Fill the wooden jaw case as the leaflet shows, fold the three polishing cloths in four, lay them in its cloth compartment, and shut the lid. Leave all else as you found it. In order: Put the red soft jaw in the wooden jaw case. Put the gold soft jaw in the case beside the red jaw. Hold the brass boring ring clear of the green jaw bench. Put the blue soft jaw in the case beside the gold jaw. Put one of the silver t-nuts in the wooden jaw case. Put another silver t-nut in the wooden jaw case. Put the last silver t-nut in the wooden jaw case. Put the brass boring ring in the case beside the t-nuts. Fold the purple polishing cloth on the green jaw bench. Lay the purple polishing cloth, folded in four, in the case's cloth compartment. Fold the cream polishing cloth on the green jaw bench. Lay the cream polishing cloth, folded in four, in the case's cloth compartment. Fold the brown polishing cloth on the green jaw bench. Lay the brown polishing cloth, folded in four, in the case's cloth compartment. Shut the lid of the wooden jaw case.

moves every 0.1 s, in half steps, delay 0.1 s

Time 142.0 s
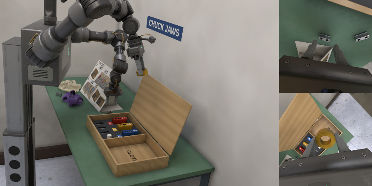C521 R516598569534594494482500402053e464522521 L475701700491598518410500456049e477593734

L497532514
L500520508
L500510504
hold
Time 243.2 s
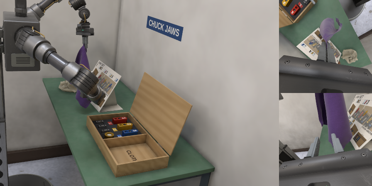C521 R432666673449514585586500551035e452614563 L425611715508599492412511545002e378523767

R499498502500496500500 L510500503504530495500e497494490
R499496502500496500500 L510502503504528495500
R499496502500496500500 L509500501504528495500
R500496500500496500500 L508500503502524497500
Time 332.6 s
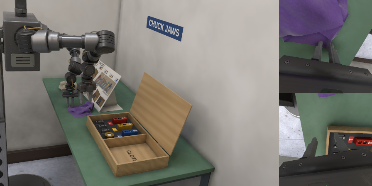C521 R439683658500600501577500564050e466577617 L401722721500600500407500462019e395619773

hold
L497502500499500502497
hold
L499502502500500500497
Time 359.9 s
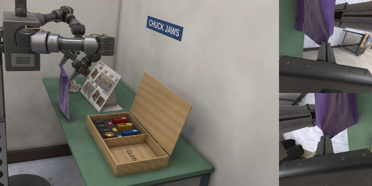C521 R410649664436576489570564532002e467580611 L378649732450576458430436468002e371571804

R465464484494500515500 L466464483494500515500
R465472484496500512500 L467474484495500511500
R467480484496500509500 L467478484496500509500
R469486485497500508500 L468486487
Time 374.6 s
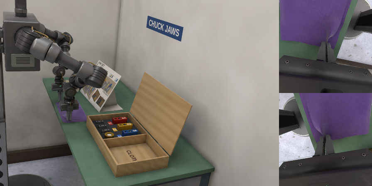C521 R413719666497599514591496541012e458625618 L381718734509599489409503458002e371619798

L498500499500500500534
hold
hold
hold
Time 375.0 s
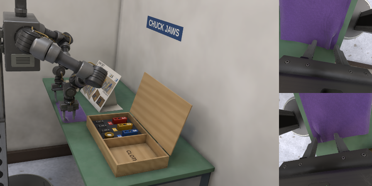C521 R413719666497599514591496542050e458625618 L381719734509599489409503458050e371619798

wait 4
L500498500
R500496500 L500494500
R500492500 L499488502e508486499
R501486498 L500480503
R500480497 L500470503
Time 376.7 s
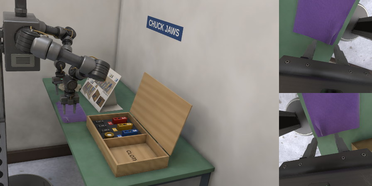C521 R413707665498599513593497537050e461617620 L383705734509599491417502444050e377609798

R500484500497528500500 L522490496499460504500
R500486503496530502500 L521490495500460503500
R500488503496530502500 L521492495500460503500
R502488501496530502500 L521492495500460503500e526486482
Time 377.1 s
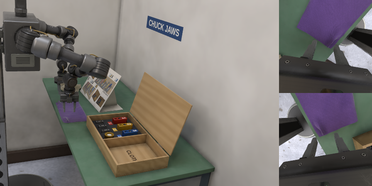C521 R413704665499599512598498520050e461614623 L387703733509599493435500424050e381606795

R500488500496530502500 L521492495499460504500e524484480
R500488500496532502500 L521490495499460504500
R500488503497532500500 L521490495500460503500
R502488501496532499500 L521490495500460503500
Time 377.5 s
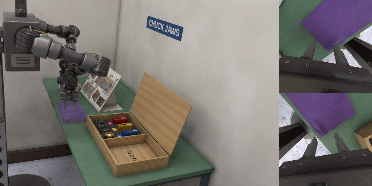C521 R413701665500600510600500500050e461612626 L391702733508600495456499410050e386604791

R499488502496530502500e498480523 L521492495500460503500
R500488500496530502500e500468527 L521492495499460504500
R502486501496530502500e501460530 L521492495499460504500
R500486500496532502500e499466529 L522490494499460504500
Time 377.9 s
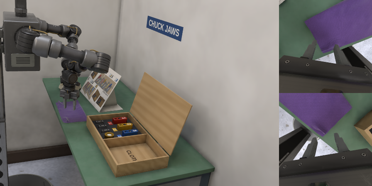C521 R414699665501600507598500480050e461609630 L395700732506600497481498402050e389602788

R499486502496532502500 L521490495500460503500
R500488500496532502500 L521490495500460503500
R502488501496530502500 L521492495500460503500
R502488501497530500500 L520490492499460504500
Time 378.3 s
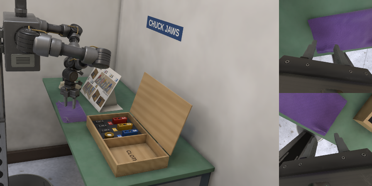C521 R414696666501600504591501458050e461603635 L399698731505600499510499401050e392600785

R500488500497530500500 L519492494499460504500
R499488502496532502500 L521490495500460503500
R499488502496530502500 L521492495500460503500
R499488502496528502500 L519490494500462503500
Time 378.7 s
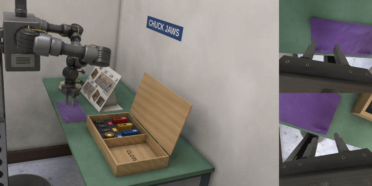C521 R414694666501600502582501443050e461602636 L403697730503600500533499406050e394599784

R500490500497524500500 L518492496499466504500e510486490
R500492500497522500500 L515492496500470503500e509488491
R500494500497516500500 L512494497499476502500
R500496500499510502500 L505498496499484502500
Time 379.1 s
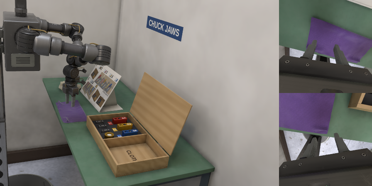C521 R414693666500600500572500430050e461600637 L406695729501600500553500415050e395597782

L504498498500490500500
R500500500500502500500
hold
L500500500
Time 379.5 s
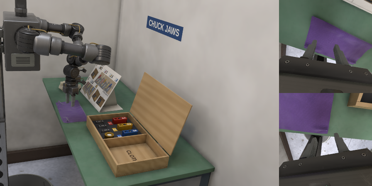C521 R414692666500600500570500428050e461599637 L407695729500600500558500418050e396597781

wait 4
L499502502
hold
hold
hold
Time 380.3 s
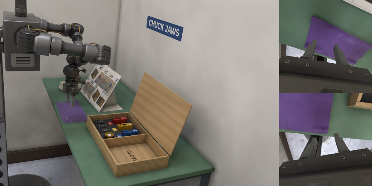C521 R414692666500600500570500428050e461600637 L406695729500600500558500418050e396597781

hold
B500500492
B500500477
L502498497 B500500458
R501500496 B500500443
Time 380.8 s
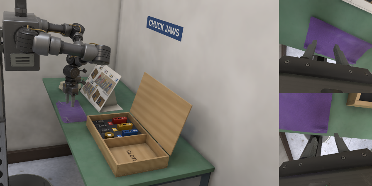C521 R414692664500600500568500427050e460599634 L408695727500600500556500417050e399597780

R502500494 B500500433
L500500496500502500500 B500500431
B500500433
B500500441
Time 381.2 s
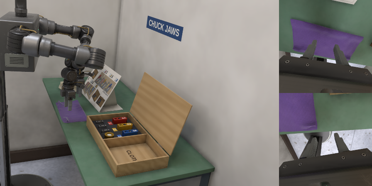C521 R414693649500600500554500416050e454599611 L419695712500600500540500408050e419597766

B500500457
B500500475
hold
R501500504 L499500504500498500500
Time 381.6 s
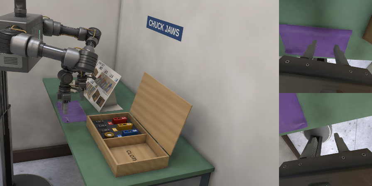C521 R411692638500600500542500409050e447599595 L425695699500600500527500404050e432597753

hold
hold
hold
hold
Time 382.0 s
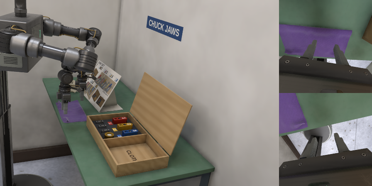C521 R411692638500600500542500409050e447599595 L425695700500600500528500404050e432597753

L504502495
L506508493500498500500
L511514485500496500500
L515520477500494500500
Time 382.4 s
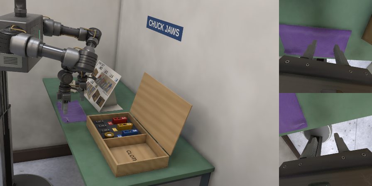C521 R411692638500600500542500409050e447599596 L426696699500600500528500404050e432598752

L522524469500492500500
L526530464500490500500
L529532461500490500500
L529534461500490500500
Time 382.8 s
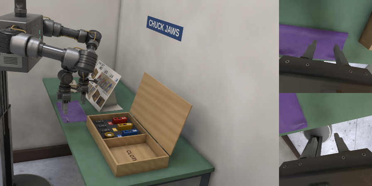C521 R411692638500600500542500409050e447599596 L429700694500600500533500405050e433601747

L528534463500490500500
L528534463500490500500
L525534466500490500500
L522534469
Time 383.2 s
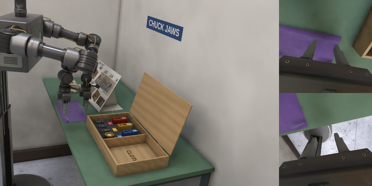C521 R411692638500600500542500409050e447599596 L435706687500600500539501408050e433607739

L516534474499494498500
L512534481
L508534488
L505534491500500500500
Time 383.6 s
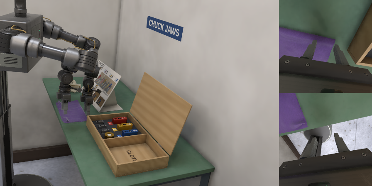C521 R411692638500600500542500409050e447599596 L438713682500600500542500409050e433611734

L504528493
L502524494
L501518496
L501512498
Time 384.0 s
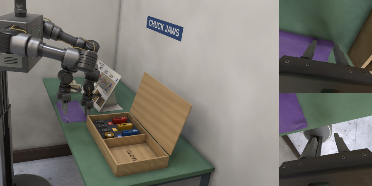C521 R411692638500600500542500409050e447599596 L439719680500600500542500409050e432616731

hold
L500502500
hold
hold
hold
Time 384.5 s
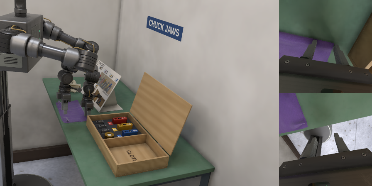C521 R411692638500600500542500409050e447599596 L439720680500600500542500409050e431617730

hold
hold
L501500498
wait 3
L498504501
L497510503
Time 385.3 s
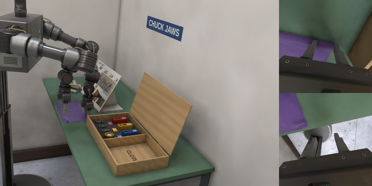C521 R411692638500600500542500409050e447599596 L439720680500600500542500409050e431617730

L499514504
L499512502
hold
L500502500
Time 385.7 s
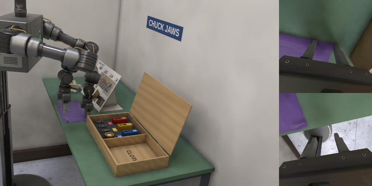C521 R411692638500600500542500409050e447599596 L439722680500600500542500409050e431618730

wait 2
L499504502500500500497
L498506506
L498506508
L498506508500500500497
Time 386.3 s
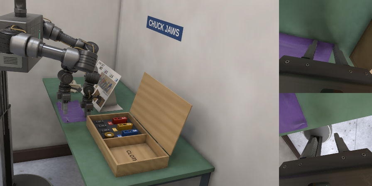C521 R411692638500600500542500409050e447600596 L439722681500600500542500409047e431618730

L498506508
L498506508498500499497
L497506510
L497506510500500500497
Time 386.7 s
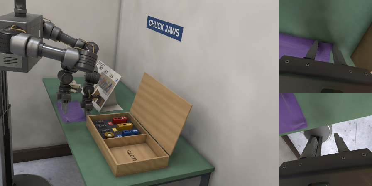C521 R411692638500600500542500409050e447600596 L438722682500600500542500409041e431618732

L497506510500500500500
L498506508500500500497
hold
L499506504500500500497
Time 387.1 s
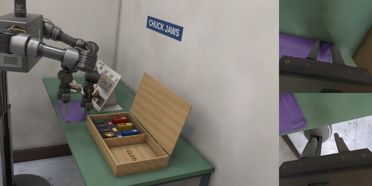C521 R411692638500600500542500409050e447600596 L438722683499600500542500409035e431618732

hold
L499506502498500499497
hold
L500506500501500498497
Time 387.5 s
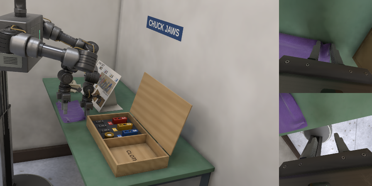C521 R411692638500600500542500409050e447600596 L438722683499600500542500409029e431618733

hold
L500506500500500500497
hold
hold
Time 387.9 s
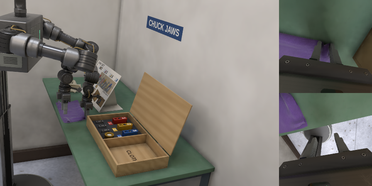C521 R411692638500600500542500409050e447600596 L438722683499600501542501409024e431618733

hold
L499508502499498498497
L499508504e499502504
L498508506499500498497e500500506
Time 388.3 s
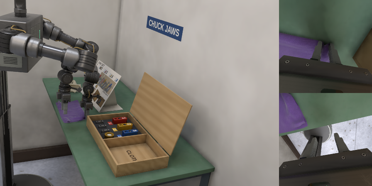C521 R411692638500600500542500409050e447599596 L438722683500600500543500410021e431618733

L498510508e500498508
L498510508498500499497
L497510511
L497510511500500500497
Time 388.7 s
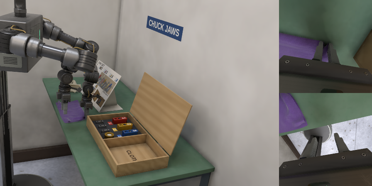C521 R411692638500600500542500409050e447599596 L437722684500600499542499409015e431617734

L497510511
L498510508500500500497
hold
L499510504500500500497
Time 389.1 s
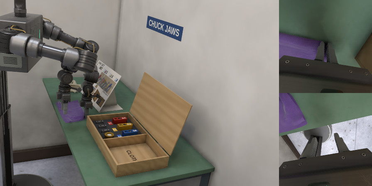C521 R411692638500600500542500409050e447600596 L437722685500600499543499410009e431617735

hold
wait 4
R501502504 L499508502
R502506509 L499506502
R502512515 L499502502
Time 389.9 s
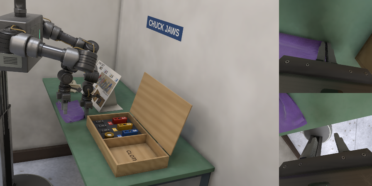C521 R411692638500600500542500409050e447600596 L437722686500600499543500410004e431617736

R502518520 L499500502499500502500
R503524526 L500498500498500506500
R503526530 L501494498497500511500
R505528533 L501494496492500520500
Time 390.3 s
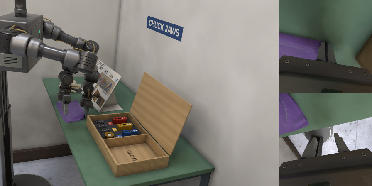C521 R412695642500600500542500409050e446602598 L437722686498600499543500410004e431617736

R503528532 L501496496490500526500
R502530534 L501500496488498532500
R502530534 L501500496489498536500
R502530534 L501500496487500538500
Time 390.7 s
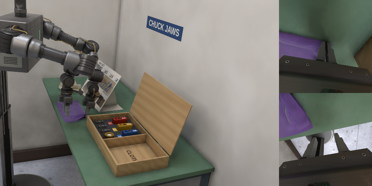C521 R412701649500600499542500409050e444608605 L437721685481598493543502410004e431617735

R503528532 L502498494487500536500
R501528530 L501498496488500532500
R501526530 L501498496491498529500
R501524525 L501498498494500521500
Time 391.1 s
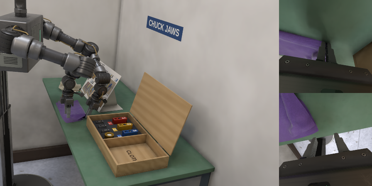C521 R413706654500600500542500409050e443611609 L437721684461591486543504410004e431619730

R499522525 L501498496496500513500
R497522522
R497520522 L498500499
R497520522 L498500501500500500500
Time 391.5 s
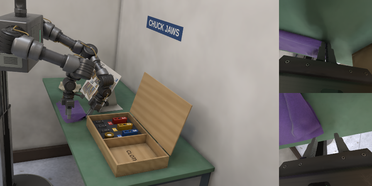C521 R413711658500600500542500409050e441615613 L438721684452586482542505410004e430621723

R497520522
R498522520
R498520520
R499518518
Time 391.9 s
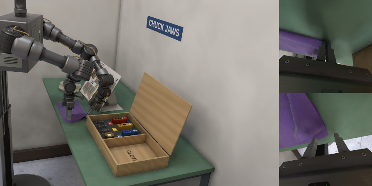C521 R412715662500600500542500409050e440618616 L437721684452586482542505410004e430621724

R499514516
R499512510
R498508508
R499504504
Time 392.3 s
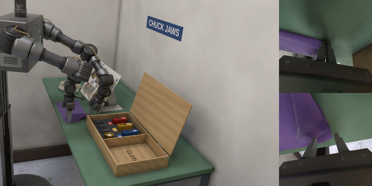C521 R412717665500600500542500409050e438620619 L437721684452586482542505410004e430621724

hold
hold
R505496512
R510494522502500501500
R516498530
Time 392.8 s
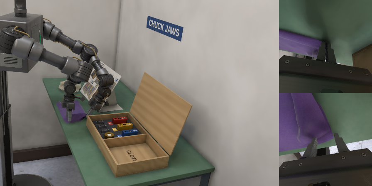C521 R412718666500600500542500409050e438620619 L437721684452586482542505410004e430621724

R517504528
R511512518
R504516507
R500520500
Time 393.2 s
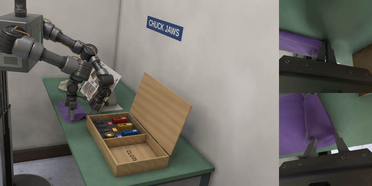C521 R415718671500600500542501409050e437620622 L437721684452586482542505410004e430621724

R500518500
R500512500
hold
R494502498
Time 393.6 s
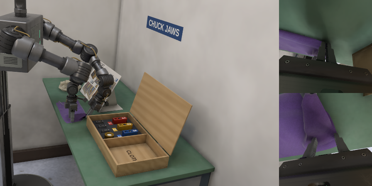C521 R415722672500600501542501409050e436622622 L437721684452586482542505410004e430621724

R491500495
R486500492
R485500489
R485500489
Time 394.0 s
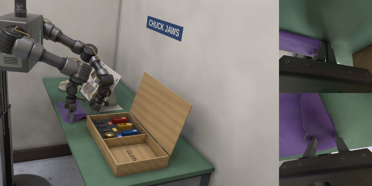C521 R414722671500600501542501409050e436623622 L437721684452586482542505410004e430621724

R486500492
R486500492
R488500492 L500500500
R490500493
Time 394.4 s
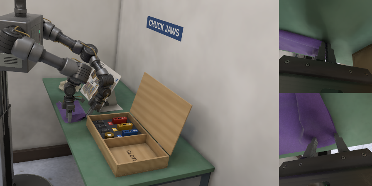C521 R411722669500600501542501409050e436623621 L437721684452586482542505410004e430621724

R493500496e501496504
hold
R498498499
R498494499
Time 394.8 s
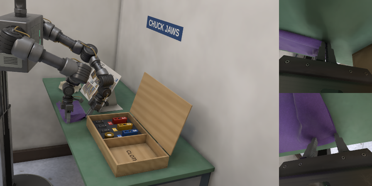C521 R410722668500600501542501409050e436623621 L437721684452586482542505410004e430621724

R499488498
R502484494
R505482491
R508488486
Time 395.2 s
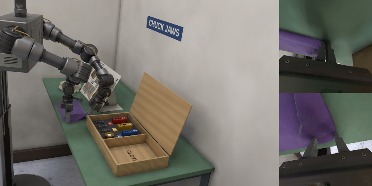C521 R409720668500600501542501409050e437622621 L437721684452586482542505410004e430621724

R510494482
R508498486
hold
hold
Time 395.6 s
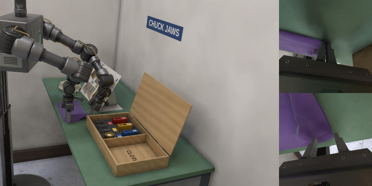C521 R411718665500600501542501409050e438621618 L437721684452586482542505410004e430621724

hold
R505502504
R512506508498500499500
R520508510
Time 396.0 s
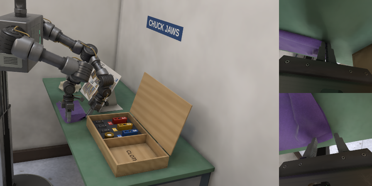C521 R411718665500600500542501409050e438620618 L437721684452586482542505410004e430621724

R520508510
R513510506
R503514503
R500516500
